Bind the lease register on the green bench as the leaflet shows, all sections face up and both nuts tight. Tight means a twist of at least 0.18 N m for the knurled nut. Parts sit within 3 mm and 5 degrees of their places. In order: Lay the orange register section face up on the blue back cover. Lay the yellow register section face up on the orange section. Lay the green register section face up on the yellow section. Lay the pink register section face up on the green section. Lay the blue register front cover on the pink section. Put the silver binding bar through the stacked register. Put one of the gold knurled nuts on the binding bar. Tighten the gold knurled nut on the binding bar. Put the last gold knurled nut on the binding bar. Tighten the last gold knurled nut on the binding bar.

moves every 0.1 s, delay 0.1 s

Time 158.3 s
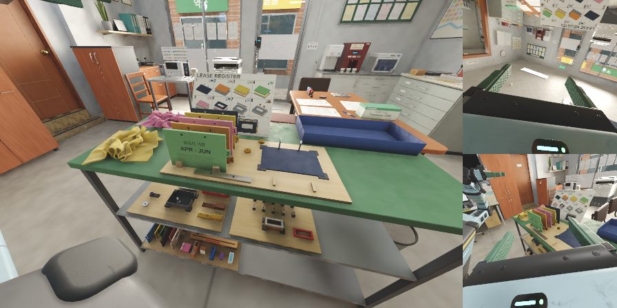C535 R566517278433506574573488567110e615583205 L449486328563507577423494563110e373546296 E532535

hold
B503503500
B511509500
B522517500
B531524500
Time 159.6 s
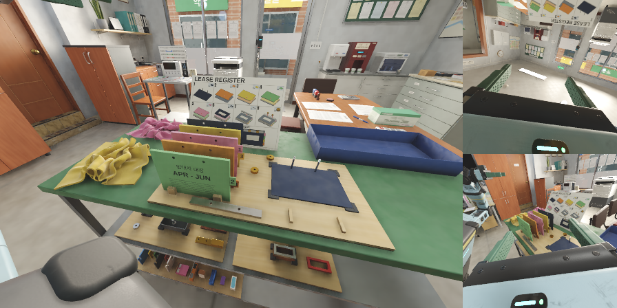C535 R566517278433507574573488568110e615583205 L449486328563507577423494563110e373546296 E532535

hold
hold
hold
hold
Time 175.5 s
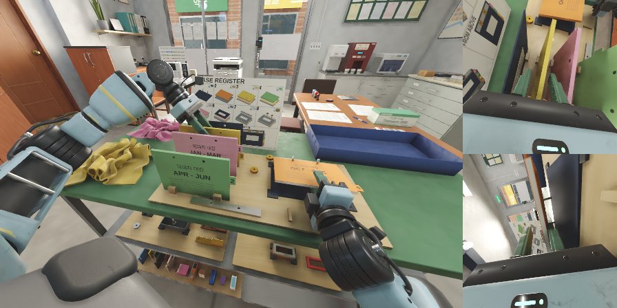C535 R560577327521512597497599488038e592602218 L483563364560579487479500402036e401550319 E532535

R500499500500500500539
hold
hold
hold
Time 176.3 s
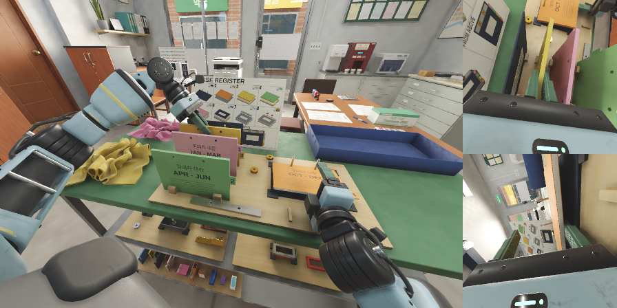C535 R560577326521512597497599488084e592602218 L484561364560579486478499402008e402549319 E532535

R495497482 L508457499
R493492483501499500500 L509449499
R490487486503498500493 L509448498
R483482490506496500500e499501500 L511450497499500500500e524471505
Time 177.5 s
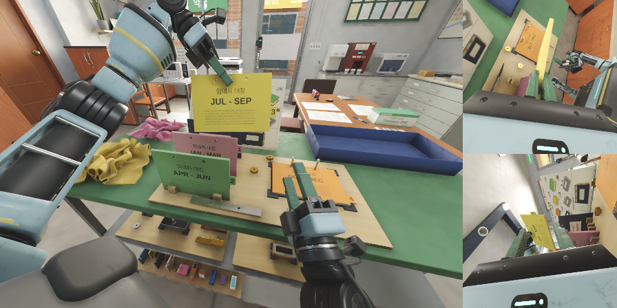C535 R534557311495468595495595532052e586610212 L501522356562571467492465407008e429530325 E532535

R479486492513493500497 L521510482476493500500
R488491495508495500500 L520513480476493500500
R494496498 L520514479477492500500e493524502
R498499499501499500500 L518515479478493500500e489524500
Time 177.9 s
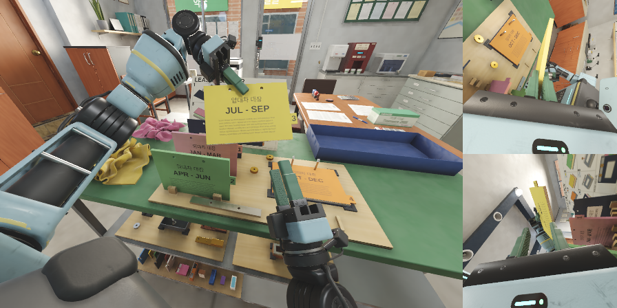C535 R524550308485451586491587549040e579615211 L512527347567555451503431427008e430538327 E532535

R500500500501500500500 L516516479480494500500e490523500
L512513484484495500500e491519499
R500500500 L508508490490497500500
L503504495495498500500
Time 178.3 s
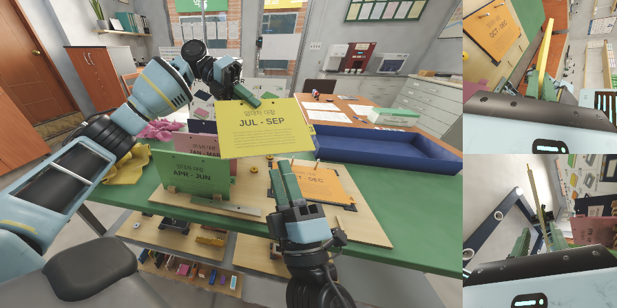C535 R524550308485450585491587549040e578615211 L518532339572542444509416447008e426547326 E532535

hold
hold
hold
R499497505
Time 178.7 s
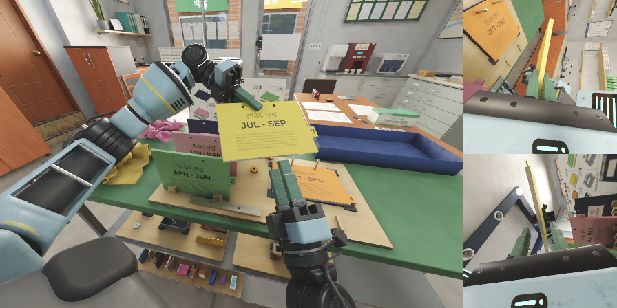C535 R524550308485450585491587549040e578615211 L519533338573540444510413451008e425549326 E532535

R498494511500499500500e503492513
R498491518
R497490523499499501500
R497490520 L500499500499500499500
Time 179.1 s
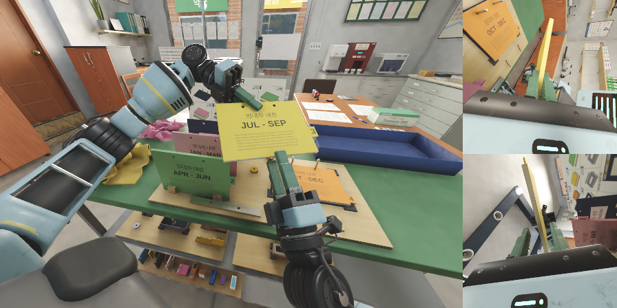C535 R523547314484450585490587549040e578613216 L519533338572540444510414451008e425549326 E532535

R498493514499499501460
R500497507
hold
R500499500
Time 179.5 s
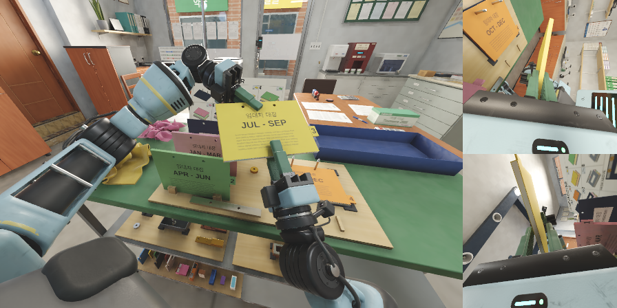C535 R523545319484451586489587548026e577609222 L519533338573539444509413451008e425549326 E532535

hold
hold
L500500499500501500522
hold
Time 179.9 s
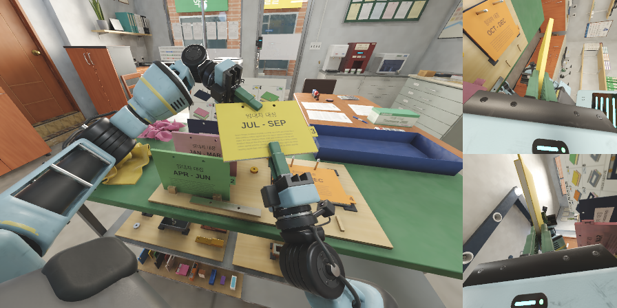C535 R523544319484450585489587548008e577609222 L519533338573540444510413451008e425549326 E532535

hold
hold
L499500501500500500506
L495497504
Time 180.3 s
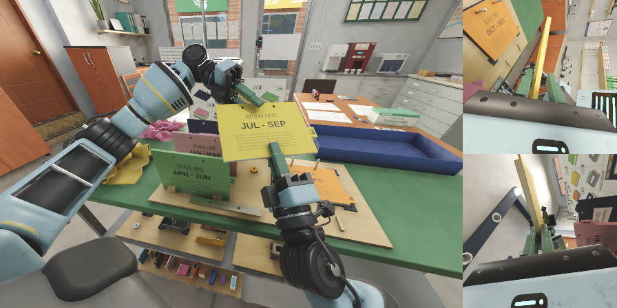C535 R523545319484451586489587548008e577609222 L519533338572540443509413451035e425549326 E532535

L489494509
R501500500 L480489515
R503501501499501500500 L473486520
R509505502496503500500 L469487519503501499500
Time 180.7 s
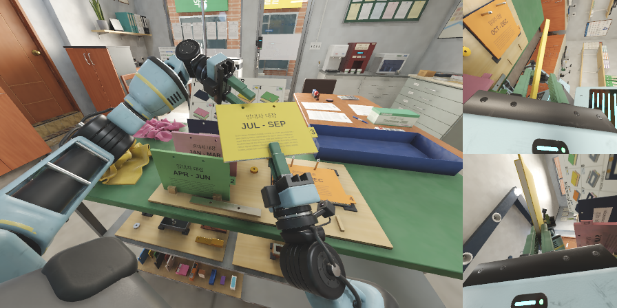C535 R523545319484451586489587547008e577609222 L512530343572540444509413451036e425547326 E532535

R516509504492505500500 L469492514507502500500
R525514506488507499500 L472500503512503500500e483493497
R532517507485509499500 L476507493516505500500e477498495
R535519507483511500500 L479514485519507500500e475503494
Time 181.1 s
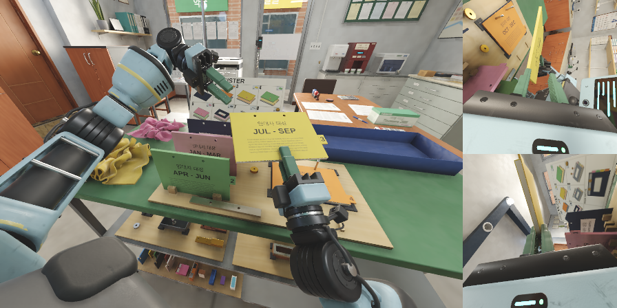C535 R532550321492465593493594535008e583606222 L499528347571546447506421439036e420543325 E532535

R536519508482511500500 L480517482521507500500e472505492
R536519508483511499500 L480519481522507500500e470506490
R536520507483511499500 L480518482522508500500e471504489
R534520506484510500500 L480518482522508501500
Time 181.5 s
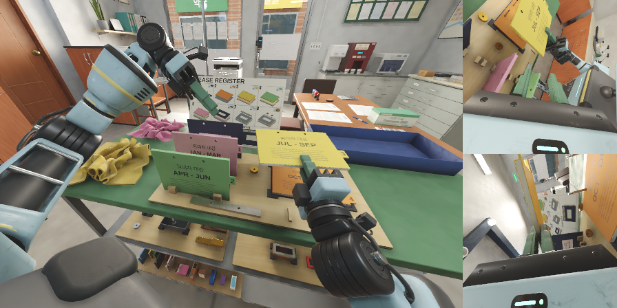C535 R547559325508491599497600509008e592599222 L491535340566562457498444417036e408546322 E532535

R530519505486509500500 L480517482522507500500
R523518503490507499500 L480517482521507500500
R515517502493504499500 L481516483521507500500
R507513501497502500500 L482516484520507500500
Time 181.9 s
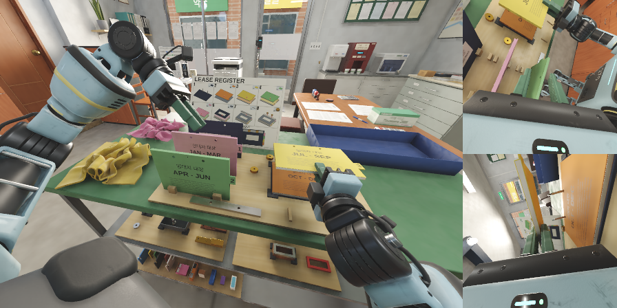C535 R558566326519509598498600491008e596595222 L483542333562572470490470405036e395547315 E532535

R502509500 L484514485518507500500
L488510489514505501500
L492506493509503501500
R500500500 L496503496504502500500
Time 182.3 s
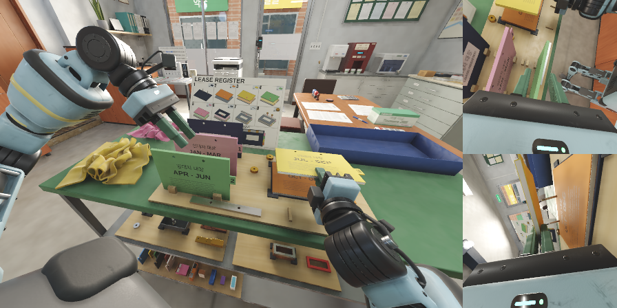C535 R560570327521512597497599488008e596596221 L476548327560579487481498402036e384546307 E532535

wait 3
L500500500
hold
R500498500
hold
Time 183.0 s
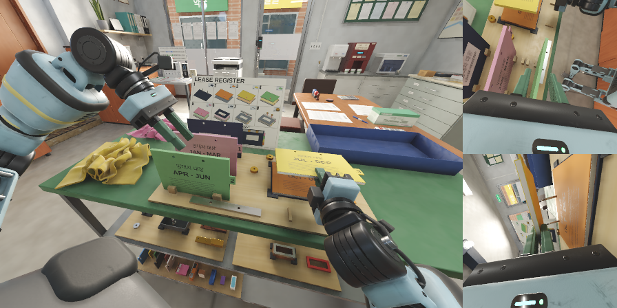C535 R560571327521512597497599488008e596596221 L475548326560579487479500402036e382546306 E532535

hold
hold
R499500499
R499502499
R499503499
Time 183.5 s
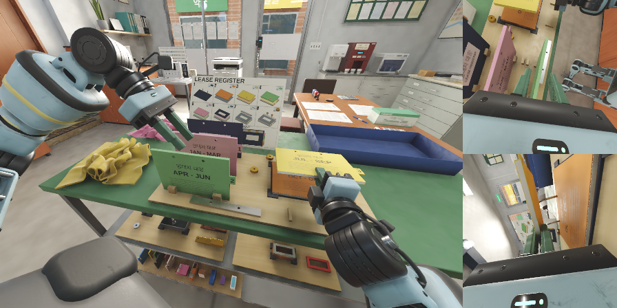C535 R560570326521512597497599488008e596596221 L475548326560579487479500402036e382546306 E532535

R499504499
R499504499
R500505499
R500505500
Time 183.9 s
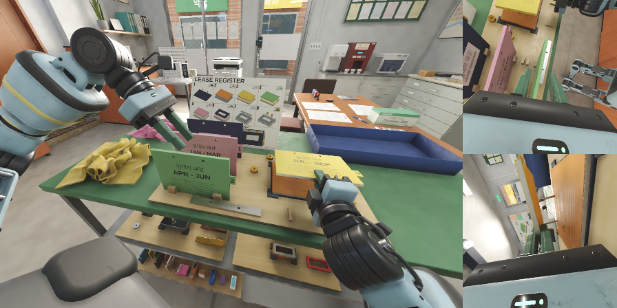C535 R559572326521512597497599488008e595597220 L475548326560579487479500402036e382546306 E532535

R500505500
R500506500
R500507500
R500505500
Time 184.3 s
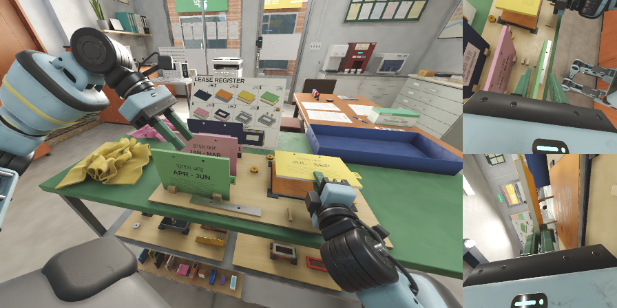C535 R560574326521511597497599489008e595599219 L475548326560579487479500402036e382546306 E532535

R500503499e502499498
hold
R500502499
hold
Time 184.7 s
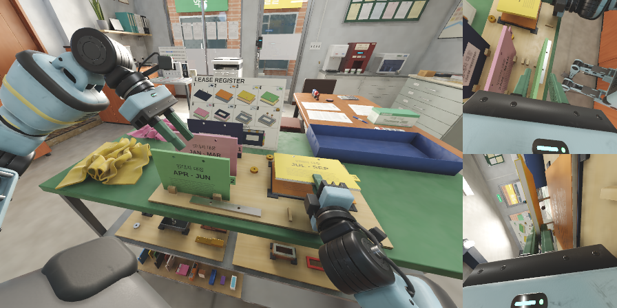C535 R560576326521511597498599489008e595599218 L475548326560579487479500402036e382546306 E532535

hold
hold
L500504500
L500508500
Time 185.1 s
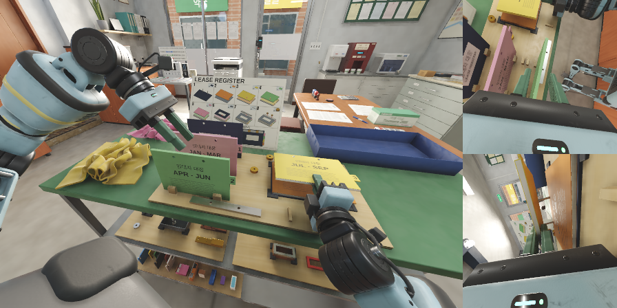C535 R560576326521511597498599490008e595599218 L475548326560579487479500402036e382546306 E532535

L500514500
L500520501
L499522501
L499521500
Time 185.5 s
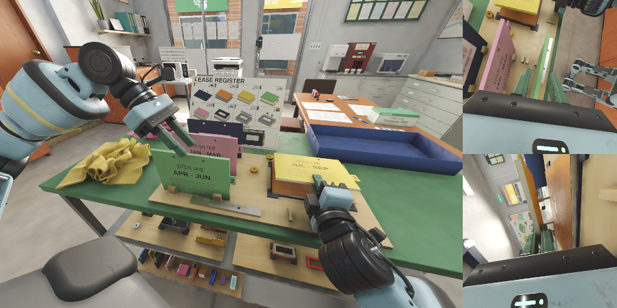C535 R560576326521510597498599490008e595599218 L475554326560579487479500402036e380547304 E532535

L500516500
R500501500499500501540 L500511500500500500464
R500501500499500501540 L500505500
R500499500499500500540
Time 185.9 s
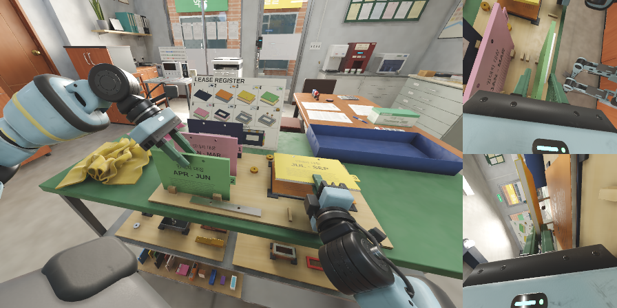C535 R560576326521510597498599490008e595599218 L475561326560579487479500402036e377547301 E532535

R500498500499500500540 L500500500
R499499500500500500530
hold
R500500500
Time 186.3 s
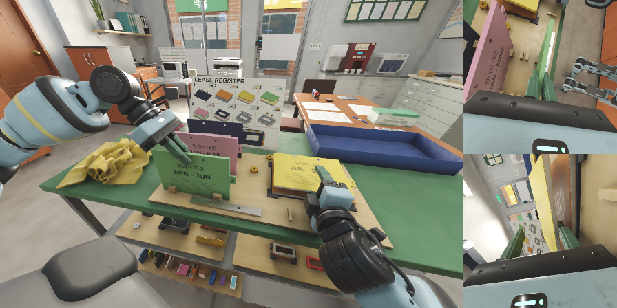C535 R560576326521512597497599489072e595599219 L475562326560579486478500402008e377547301 E532535

hold
R500499499 L500499501
R499500496 L500493501
R498500492 L501484501
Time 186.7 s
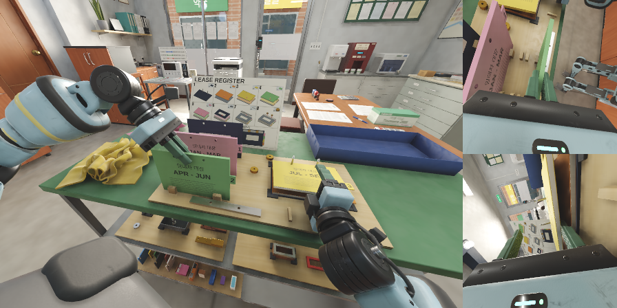C535 R559576326521511597497599489074e595599218 L475562326560579486478499402008e377547301 E532535

R497499486 L503472502499498500500
R496497482 L507465504496497499500
R493494484 L516464506491495499500e528497524
R490489486502499500496 L523468508486495500500e535495527
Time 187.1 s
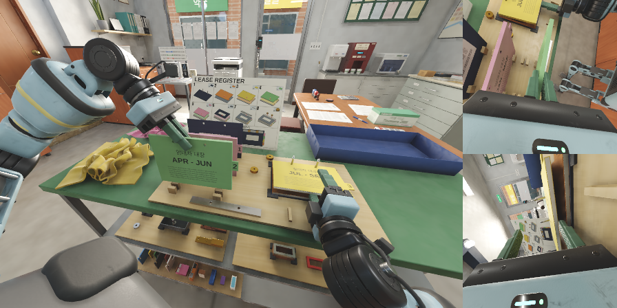C535 R558576321521511597497599489074e596600216 L476552327560579485480496402008e383548306 E532535

R485484490506496500500 L529473511481494500500e540497527
R480480493509494500494 L533478513479493499500
R474479494513492500500 L534482512478492499500
R470478493517491500493 L533485511478492500500
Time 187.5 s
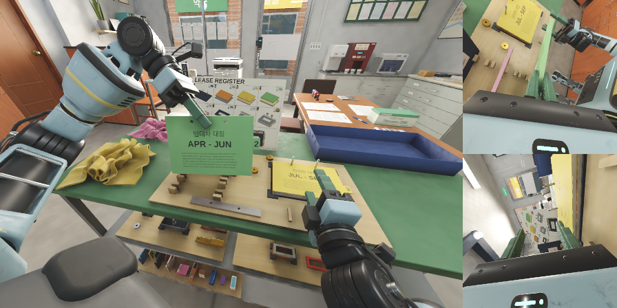C535 R551568316515501599498600499064e595601215 L490539332562571468490466406008e400547318 E532535

R468477491519490500500 L532488510478492500500
R468478491519489499494e492511497 L532490510478492500500
R469478491519489499500e491510498 L531493508477492500500
R469479490519489500494 L531495507478493500500
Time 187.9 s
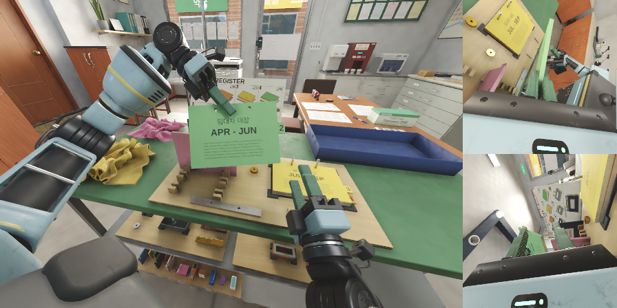C535 R537558312499474597497597526051e591606214 L504534336566559453501437423008e415546324 E532535

R472480491517490500500 L529497505479493499500
R477484492514492500495 L525499503481493499500e514505503
R484489494510494499500 L519499503485495500500
R491495497505496499500 L512499502490497500500
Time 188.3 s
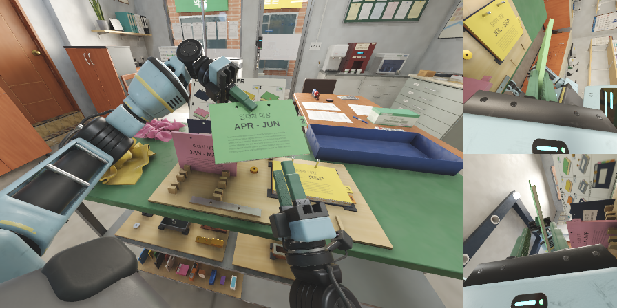C535 R526551308487453587492588547040e584611213 L516533338571543445508417445008e424548326 E532535

R497498499502499500500 L506500500
R499499499
hold
R500500500
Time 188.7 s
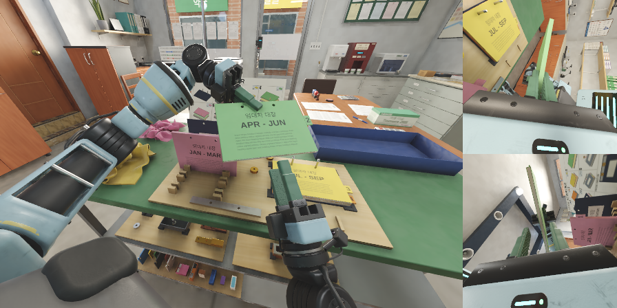C535 R524550308485450585492587549040e582612213 L519533339572540444509414450008e426549326 E532535

L500499500499500500500
hold
hold
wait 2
R500498506500499500500
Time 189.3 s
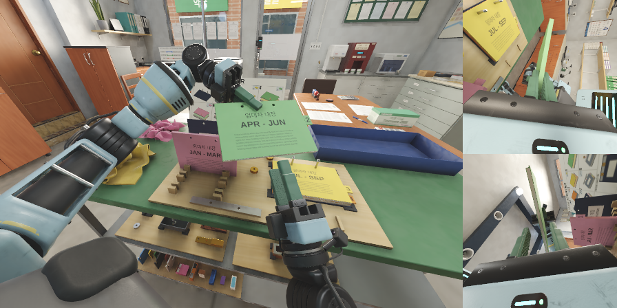C535 R524550308485450585492587549040e582612213 L519533339572540443509413451008e426549326 E532535

R499495512
R497491519500499501500
R496488523499499501500
R497489521
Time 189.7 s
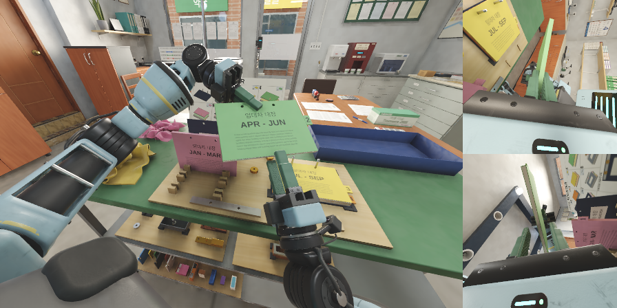C535 R523547314484450585490587549040e581610217 L519533339572540443509413451008e426549326 E532535

R498493515500499500460
R499497507
hold
hold
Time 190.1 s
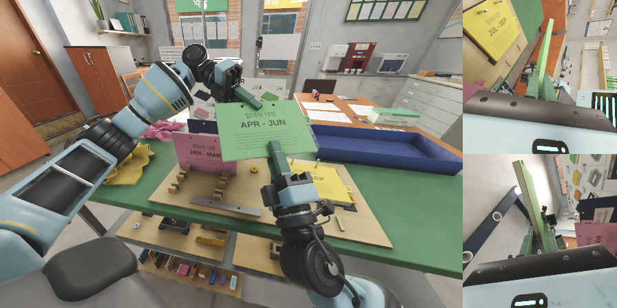C535 R522544319483450585489587549010e580607223 L519533339572540443509413451008e426549326 E532535

hold
hold
L500499500500500499522
R500501500499500500500
hold
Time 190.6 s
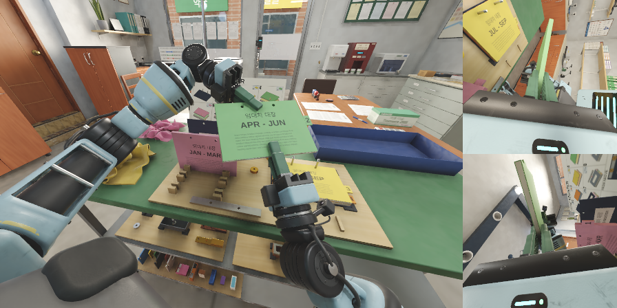C535 R522545320483450585489587548008e580607223 L519533339572540444509414450016e426549326 E532535

hold
R499498500 L499500501499500500506
L495498504
R500499500 L489494508
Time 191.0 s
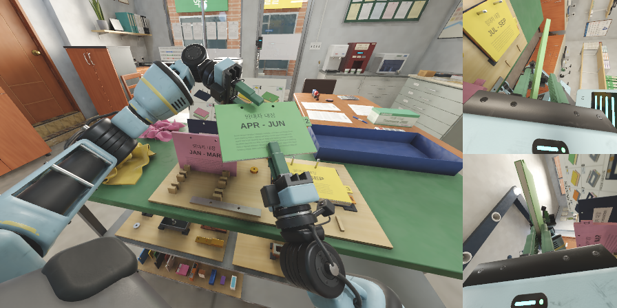C535 R522545319483451586489587548008e580607223 L518533339573539443509413451036e426549326 E532535

R501500500 L480489515
R503501501499501500500 L472486521501500500500
R509505502496503500500 L469487522503501500500
R517509503492505500500 L470491519507502500500
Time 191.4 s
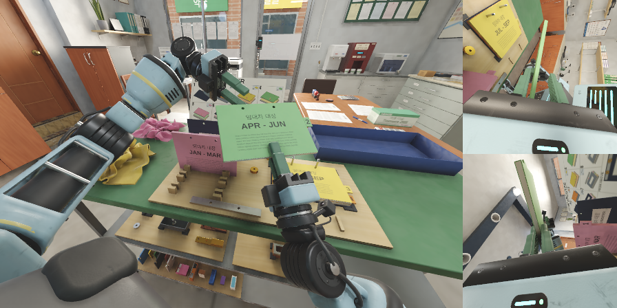C535 R523545320484452586490588547008e581606223 L510529345573539443509413451036e425546326 E532535

R525513505488508500500 L475501512512503500500e492490499
R532517507485510500500e523484499 L479509506516505500500e488493498
R535519507483510500500 L482514502519507501500
R536520507482510499500 L484517500522507500500
